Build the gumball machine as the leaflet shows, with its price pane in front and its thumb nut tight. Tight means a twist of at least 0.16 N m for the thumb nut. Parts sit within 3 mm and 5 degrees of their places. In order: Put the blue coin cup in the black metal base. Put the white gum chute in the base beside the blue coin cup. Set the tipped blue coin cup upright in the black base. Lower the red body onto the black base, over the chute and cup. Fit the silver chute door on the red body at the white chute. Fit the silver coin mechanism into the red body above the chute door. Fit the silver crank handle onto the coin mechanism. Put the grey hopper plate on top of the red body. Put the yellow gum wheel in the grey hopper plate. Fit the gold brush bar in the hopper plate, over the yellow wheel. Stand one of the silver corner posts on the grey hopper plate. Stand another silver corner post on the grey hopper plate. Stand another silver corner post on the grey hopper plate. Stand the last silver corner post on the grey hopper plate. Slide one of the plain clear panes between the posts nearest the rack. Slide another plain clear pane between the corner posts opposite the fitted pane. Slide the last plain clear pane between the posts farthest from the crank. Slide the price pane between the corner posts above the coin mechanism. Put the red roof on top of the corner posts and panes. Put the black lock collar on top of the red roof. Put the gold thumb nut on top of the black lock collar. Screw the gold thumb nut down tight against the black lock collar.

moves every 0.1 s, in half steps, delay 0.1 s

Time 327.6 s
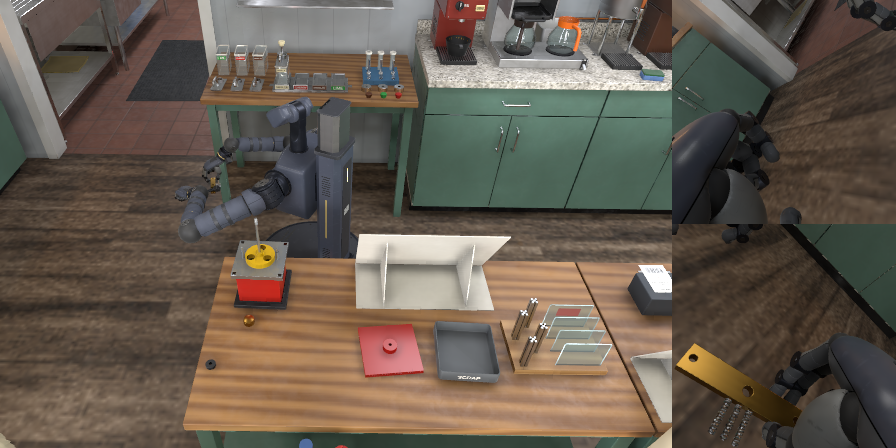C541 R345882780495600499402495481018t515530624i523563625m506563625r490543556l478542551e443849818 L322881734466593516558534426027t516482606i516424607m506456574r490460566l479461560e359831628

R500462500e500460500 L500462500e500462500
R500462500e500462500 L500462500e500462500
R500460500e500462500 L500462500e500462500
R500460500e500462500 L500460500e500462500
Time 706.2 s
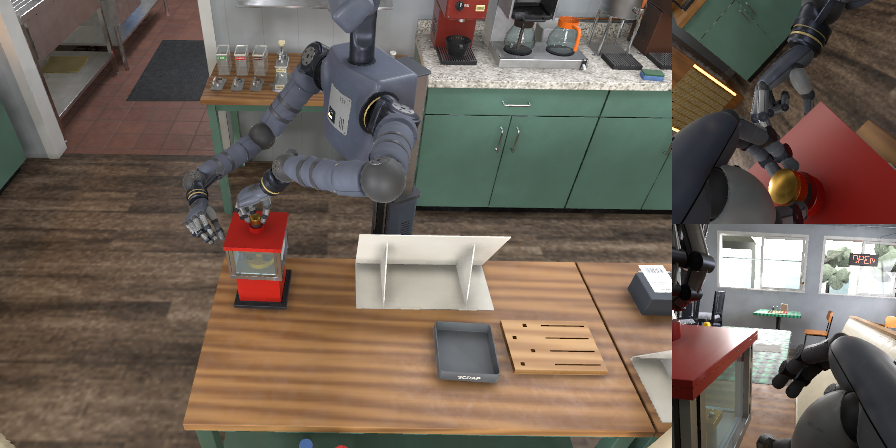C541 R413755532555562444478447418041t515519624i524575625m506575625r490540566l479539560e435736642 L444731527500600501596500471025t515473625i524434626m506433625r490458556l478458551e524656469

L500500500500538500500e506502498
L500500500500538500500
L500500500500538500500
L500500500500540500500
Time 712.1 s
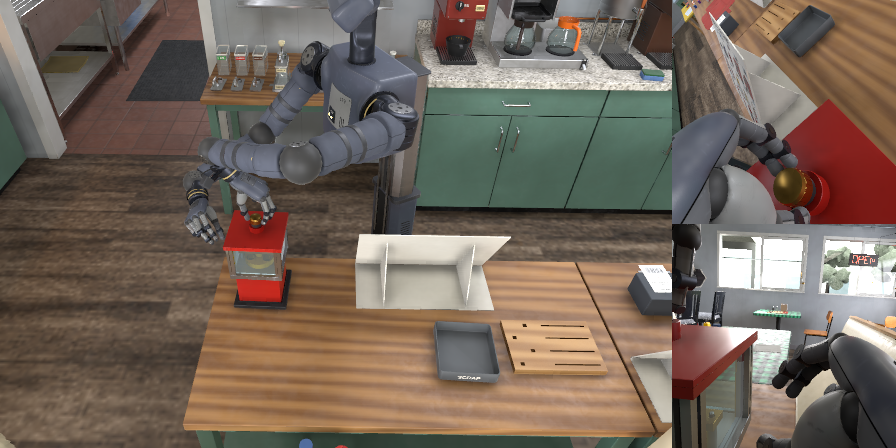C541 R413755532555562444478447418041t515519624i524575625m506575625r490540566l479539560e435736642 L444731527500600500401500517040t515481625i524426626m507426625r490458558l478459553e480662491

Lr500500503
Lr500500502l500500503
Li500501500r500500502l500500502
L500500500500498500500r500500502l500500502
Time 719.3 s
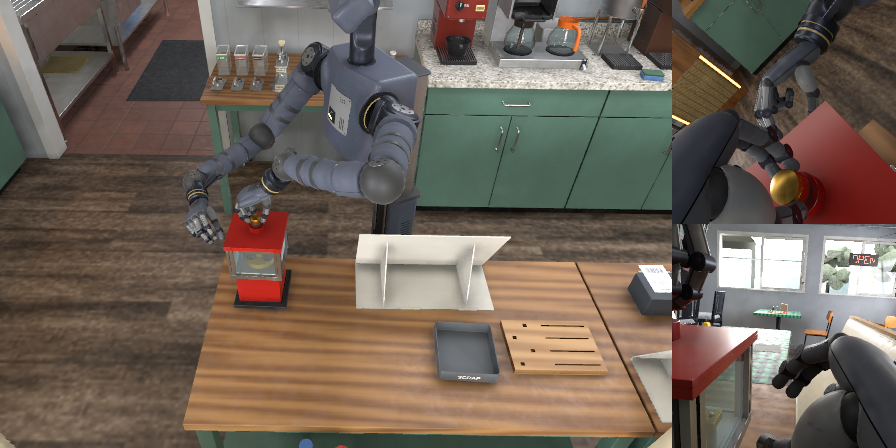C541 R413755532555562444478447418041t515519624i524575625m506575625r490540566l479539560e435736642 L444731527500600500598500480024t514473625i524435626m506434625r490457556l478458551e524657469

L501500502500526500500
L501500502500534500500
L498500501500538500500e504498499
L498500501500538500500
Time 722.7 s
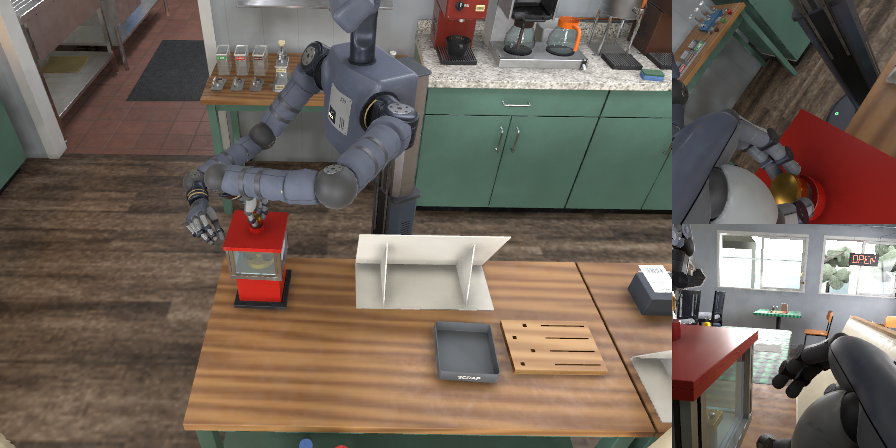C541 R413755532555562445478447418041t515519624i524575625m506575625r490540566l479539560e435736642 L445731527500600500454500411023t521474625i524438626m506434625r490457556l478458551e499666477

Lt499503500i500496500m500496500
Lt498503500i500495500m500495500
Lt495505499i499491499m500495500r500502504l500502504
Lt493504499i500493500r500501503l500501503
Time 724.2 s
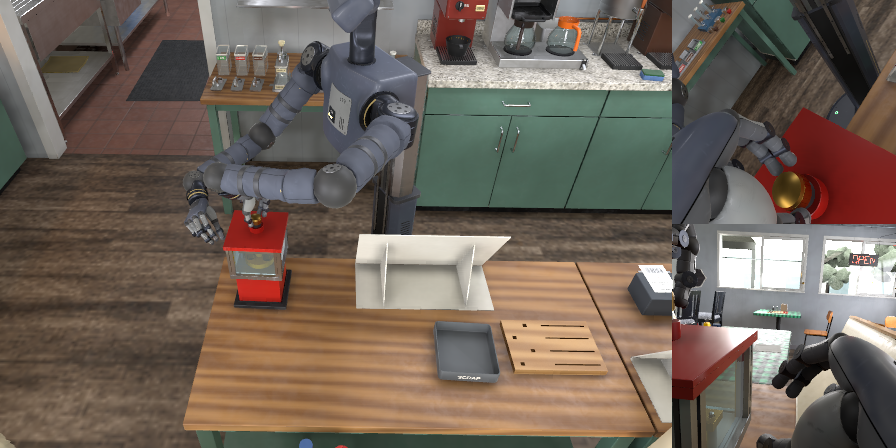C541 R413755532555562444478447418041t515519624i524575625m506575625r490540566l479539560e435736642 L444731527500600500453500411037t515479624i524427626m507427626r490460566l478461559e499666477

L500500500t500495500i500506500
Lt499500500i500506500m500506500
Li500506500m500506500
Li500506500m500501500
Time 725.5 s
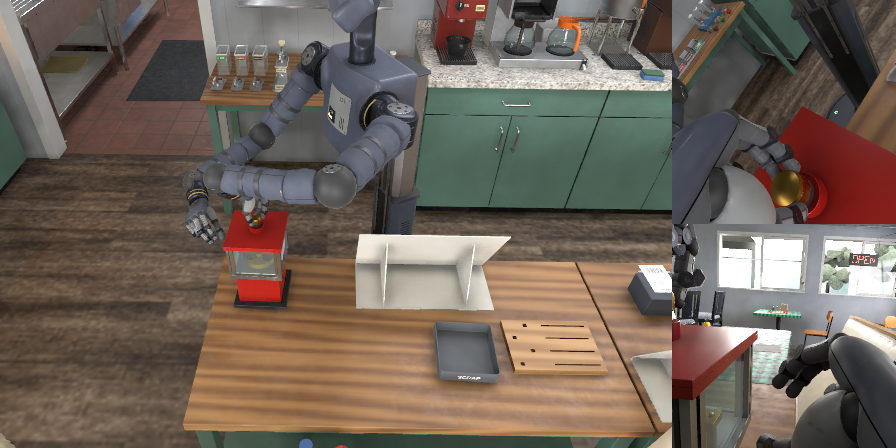C541 R413755532555562444478447418041t515519624i524575625m506575625r490540566l479539560e435736642 L444731527500600500453500411023t515474624i525436625m506435625r490460560l479460554e499666477

L501500502500502500500r500499497l500499498
L501500502500510500500
L501500502500518500500
L501500502500522500500t503475492i497512496m500512495r500499498l500499498
L501500502500524500500t502472490i497513495
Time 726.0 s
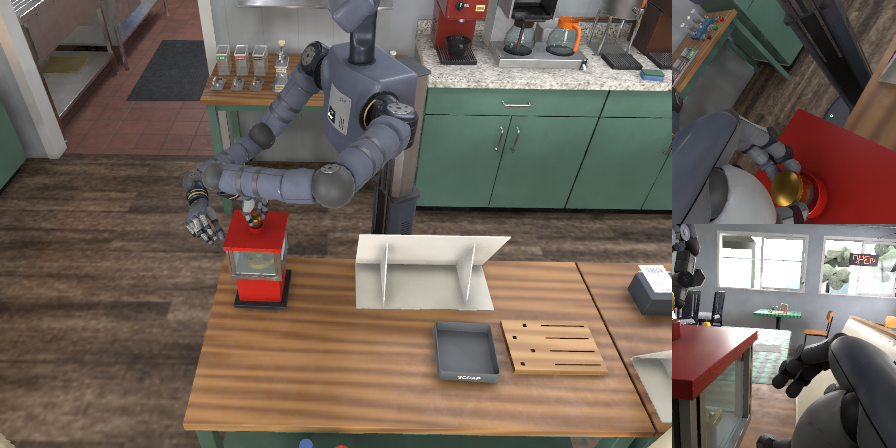C541 R413755532555562444478447418041t515519624i524575625m506575625r490540566l479539560e435736642 L444731527500600500445500416023t516474624i524436625m505436625r490459558l478459553e497667478

L501500502500524500500m501512495
L501500502499522498500t499472490r500499499
Lr499498499
L503500500500504500500t496473490
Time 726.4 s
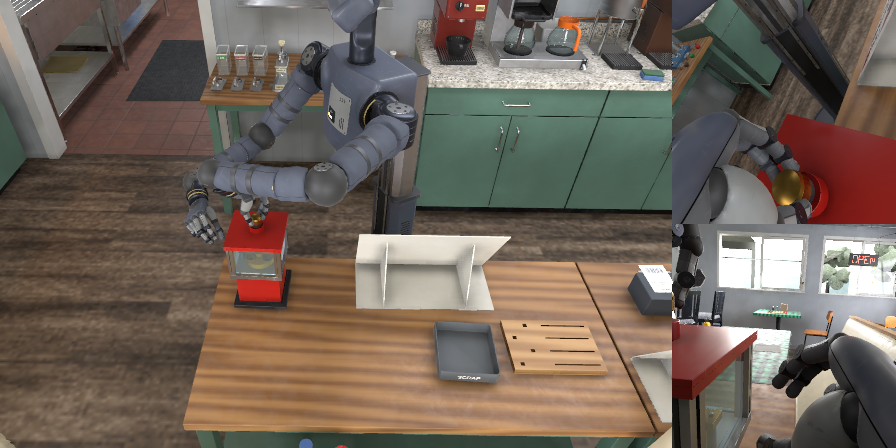C541 R413755532555562444478447418041t515519624i524575625m506575625r490540566l479539560e435736642 L444731527500600500433500426023t520474624i524436625m506437625r490458556l478458551e493667480

hold
Lt494473490
L503500500500504500500
L503500500500512500500
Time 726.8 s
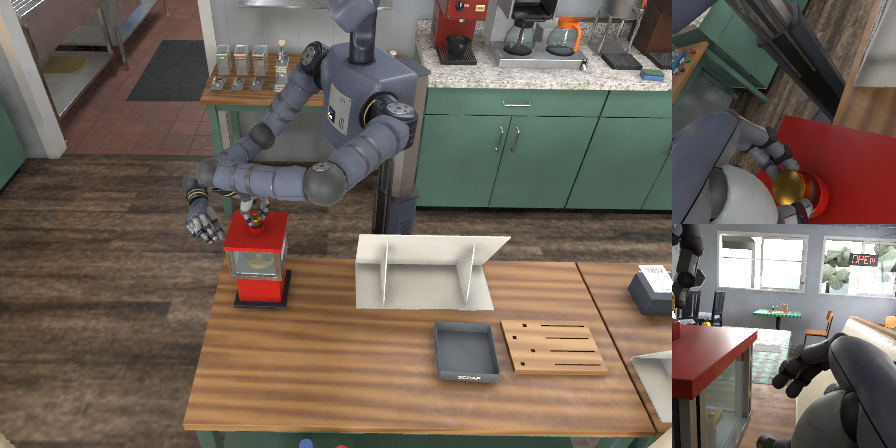C541 R413755532555562444478447418041t515519624i524575625m506575625r490540566l479539560e435736642 L444731527500600500432500426023t520474624i523436625m506437625r489457556l478458551e493667480

L502498499500520500500
L502498499500522500500t492473490
L501498502500522500500
L501498502499514498500
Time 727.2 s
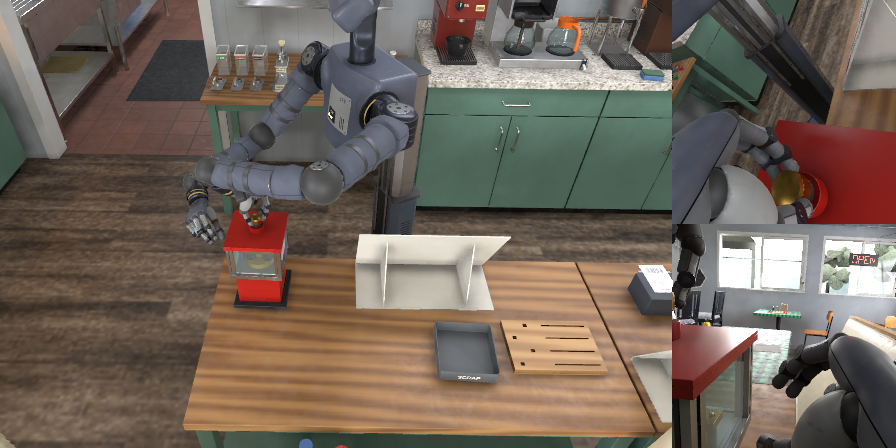C541 R413755532555562444478447418041t515519624i524575625m506575625r490540566l479539560e435736642 L444731527500600500423500436022t520473624i523436625m506436625r489457556l478458551e491668481

hold
Lt490473490i499513496
hold
Lt491468487i499515495m499514494
Lt492464484i498517494m499516493
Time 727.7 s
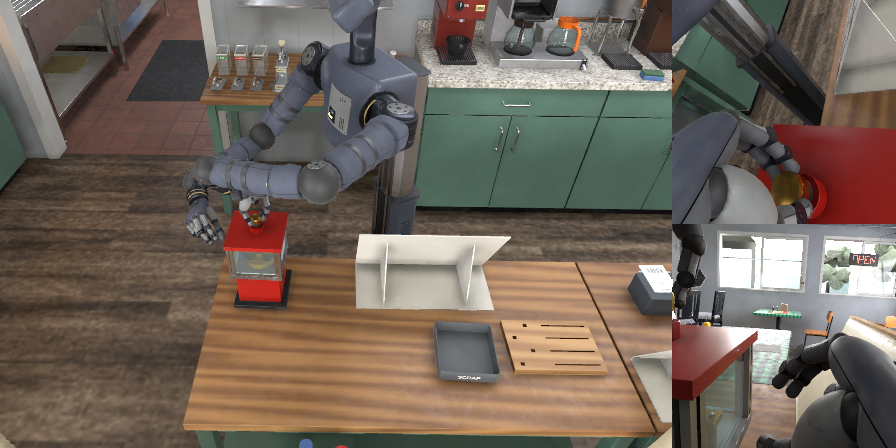C541 R413755532555562445478447418041t515519624i524575625m506575625r490540566l479539560e435736642 L444731526501600500421500439022t519473624i524437625m506436625r489457556l478458551e491668482

Lt492463484
Lm500517492
L499498506501504502500i496514495
L499500506501510502500
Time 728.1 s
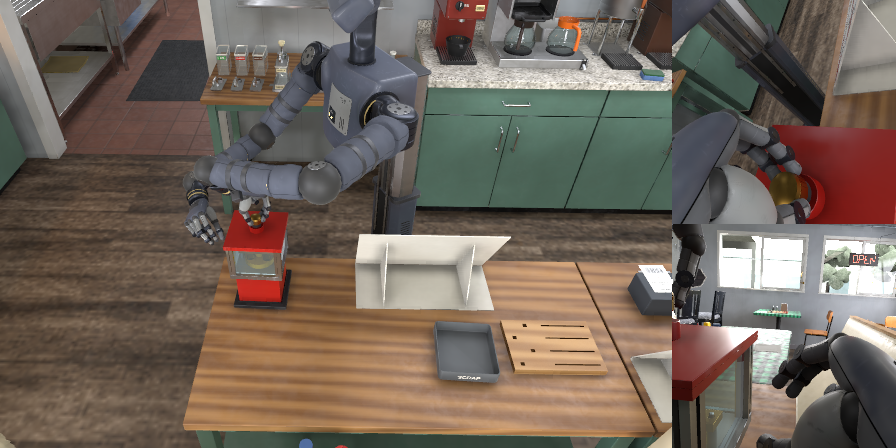C541 R413755532555562445478447418041t515519624i524575625m506575625r490540566l479539560e435736642 L445731526500600500420500439020t518473624i525439625m505436625r489457556l478458551e491668482

L499500506500516500500
L498500507500520500500t492464484m501518492e484492513
Re500500500 L498500507500520500500
L498500507500520500500
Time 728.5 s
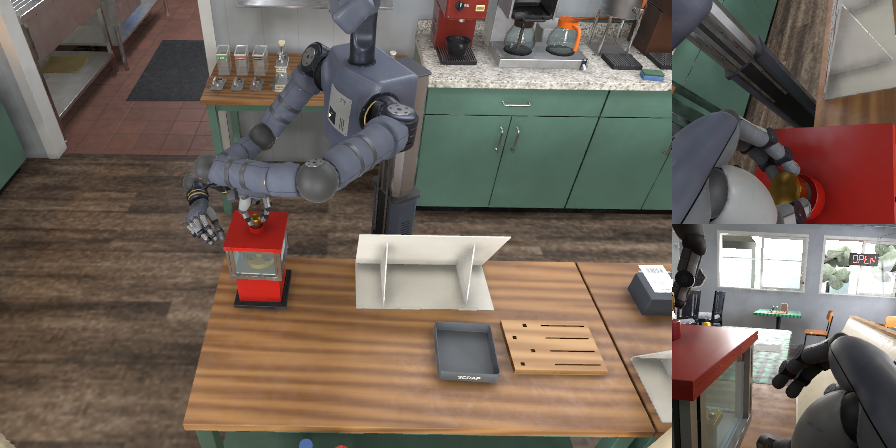C541 R413755532555562445478447418041t515519624i524575625m506575625r490540566l479539560e435736642 L445731526500600500414500449021t519473624i523438625m506436625r489457556l478458551e489666483

L498500507500520500500t490464483i498515494m499518492
L498500507500514500500
hold
hold
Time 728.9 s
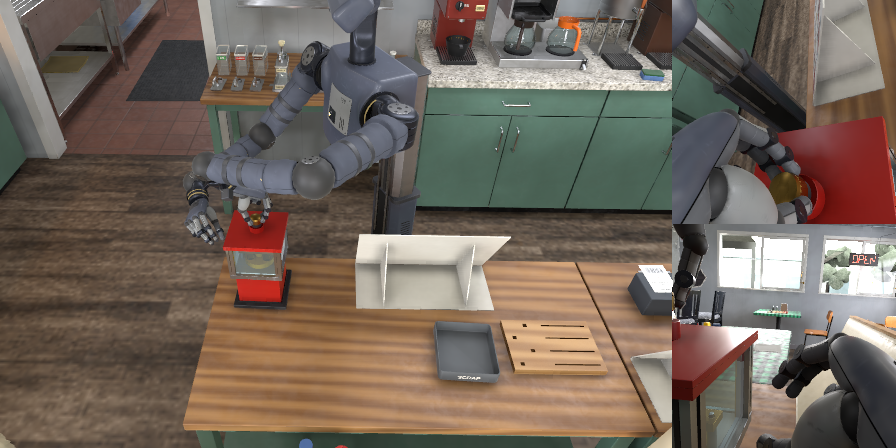C541 R413755532555562445478447418041t515519624i524575625m506575625r490540566l479539560e435736642 L445731526501600500410501456019t520471624i524439624m505436625r489457556l478458551e487666485

hold
Lt495482494i499507498m501510496
Lt500499500i500500501m500501500
Lt500501500i500498500m500499500
Lt498502500i500497500m500497500
Lt497503499i500497499m500495500
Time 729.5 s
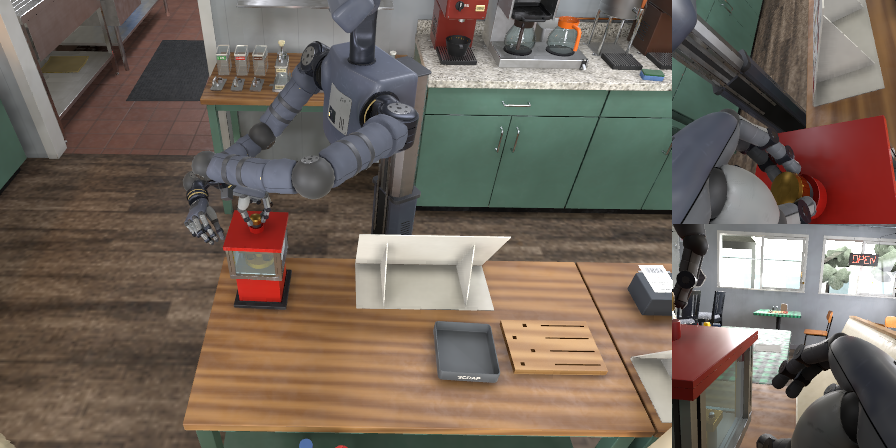C541 R413755532555562444478447418041t515519624i524575625m506575625r490540566l479539560e435736642 L444731527501600500410500457024t523475624i524436625m505435625r489457556l478458551e487666485

Lt496506500i500492500m500492500r500501502l500501501
Lt493515500i500481500m501485500r501504503l501502505
Lt492516500i499482500r500501505l500501503
Lt496509500i499490500r500501504l501502505
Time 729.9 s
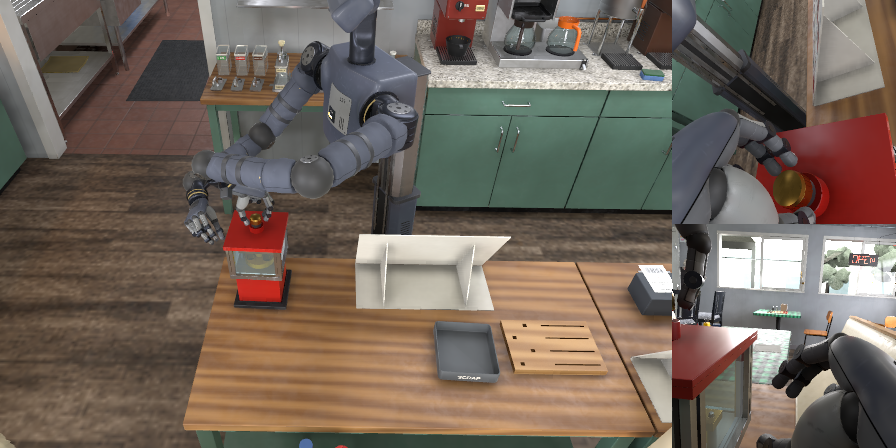C541 R413755532555562444478447418041t515519624i524575625m506575625r490540566l479539560e435736642 L444731527501600500409500458052t517487624i524420625m505421626r490460559l478460554e487666485

Lt499501500r500500506l500501504
Lr500501505
Lr500500504
Lt500499500r500500502l501500501
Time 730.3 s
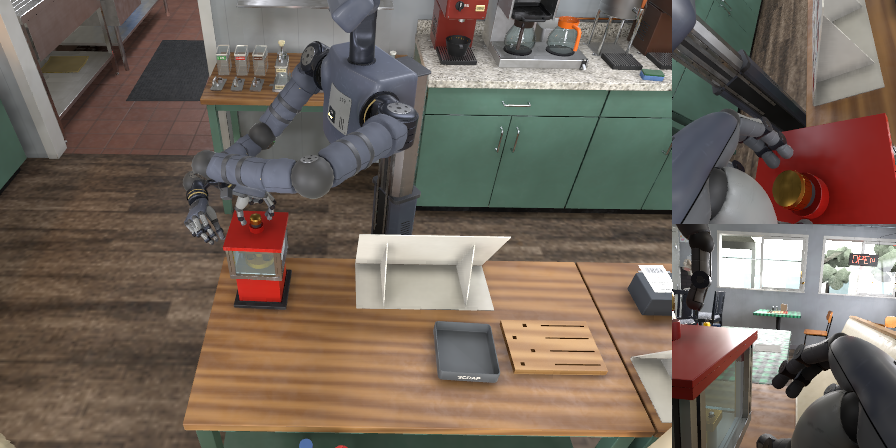C541 R413755532555562444478447418041t515519624i524575625m506575625r490540566l479539560e435736642 L444731527501600500409500458056t515488624i524418625m506418625r490460565l478461558e487666485

Ll501500501
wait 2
R493500511 L502484499
R485500523 L502464499t500504500i500496500m501496500
R479500538 L500448500498496501500t500513500i500488500m501487500
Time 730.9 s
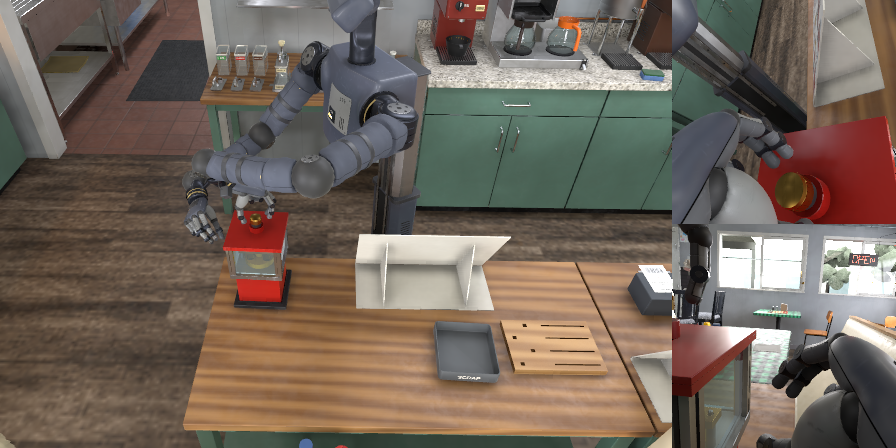C541 R412755534555562445478447418041t515519624i524575625m506575625r490540566l479539560e435736644 L444728527500600500409500458057t515489624i524417625m506418625r490460566l479461559e487665485

R474500547 L501440502500490500500t500519500i500480500m500480500
R474500551499498498500 L504442502500480500500t500520499i500481499m500480500
R479502553499496498500t500496500i500504500m500504500 L510452500500474500500
R481504553500494500500t500487500i500512500m500512500 L519458498500472500500i500496499e535476480
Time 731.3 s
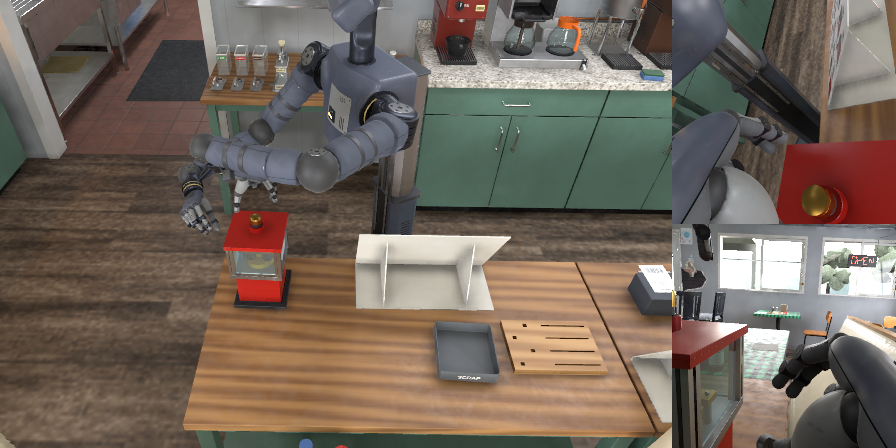C541 R406755545556562445479446418042t515518624i524575625m506575625r490540566l479539560e434735650 L445715527500600499416500446096t515511623i524395625m506395626r490460566l479461559e491660482

R481506553500494500500t500479500i500520500m500520500 L529460495500470500500
R483512555500494500500t500475499i500525500m500525500 L535462492500470500500
R484518557500494500500t500480498i500519499m500521500e491496527 L541466493502470499500
R485516555500494500500 L545468492502470499500
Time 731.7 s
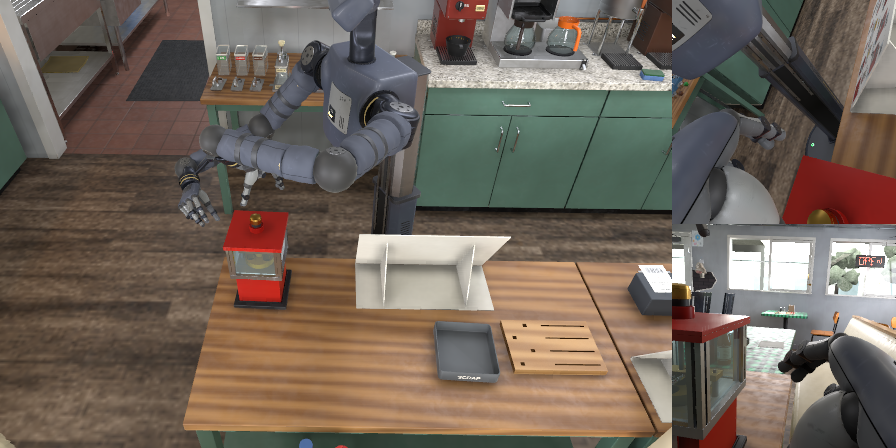C541 R403758558558562447482446418095t515493624i524603625m506602626r490540566l479539560e433734656 L453707525500600499431500428096t515512623i524394624m506394626r490460566l479461559e502656476

R487514554500494500500i499503499 L551470493500470500500e570486475
R490514554500492500500 L555472492500470500500
R493516555 L562476491502470499500
R494516556502494499500 L569482491502470499500
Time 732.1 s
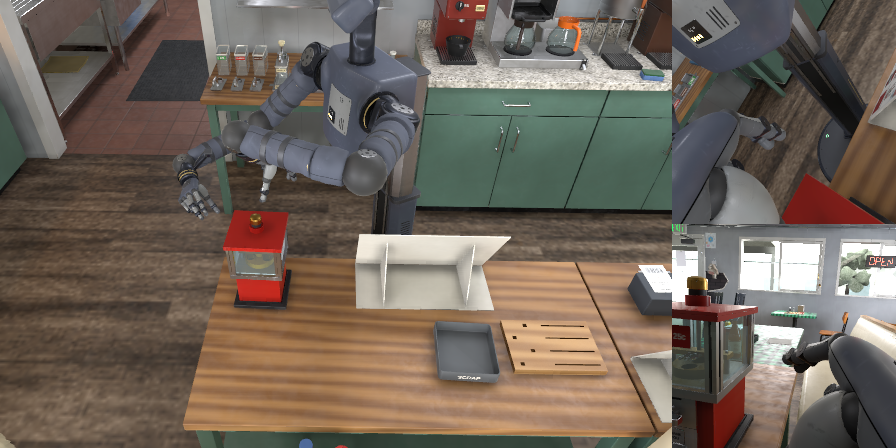C541 R400761570561562450486446417096t515488623i523606624m506607626r490540566l479539560e433733661 L465701524500600500449500414096t515512623i524394624m506394626r490460566l479461559e519654471

R498516555502494499500 L572488491500472500500
R498514545500496500500 L559492491500478500500e579506490
R501512530500496500500 L543496493500484500500
R500506516 L522500498
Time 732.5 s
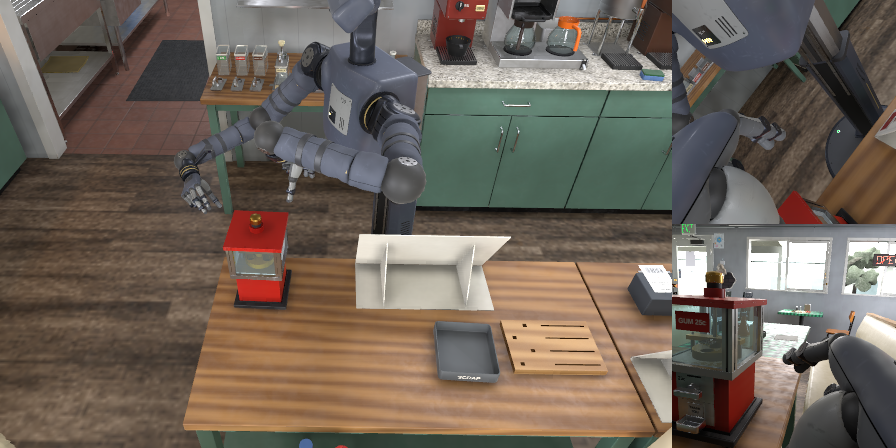C541 R400764580563562452489446416096t515488623i523606624m506607626r490540566l479539560e433733665 L478699522500600499465499406096t515512623i524394624m506394626r490460566l479461559e537656468

L504502499
hold
L499500498502500499500
hold
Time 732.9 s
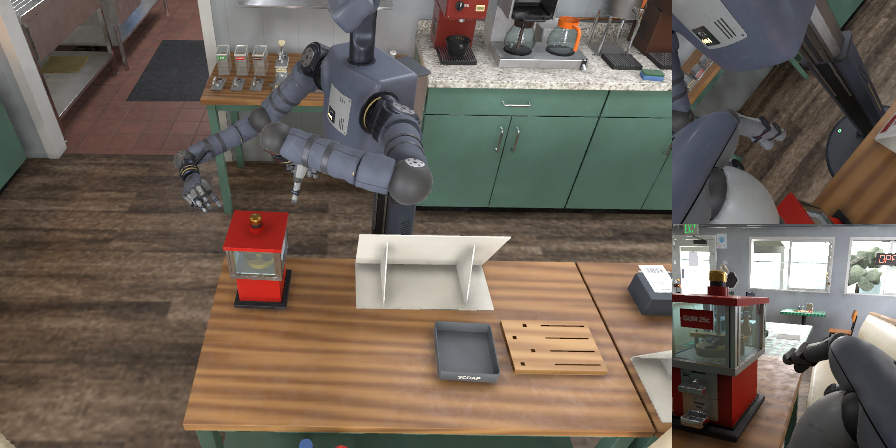C541 R400764581563562453489447416096t515488623i523606624m506607626r490540566l479539560e433732665 L479699522500600500466500406096t515512623i524394624m506394626r490460566l479461559e538657468

hold
hold
hold
hold
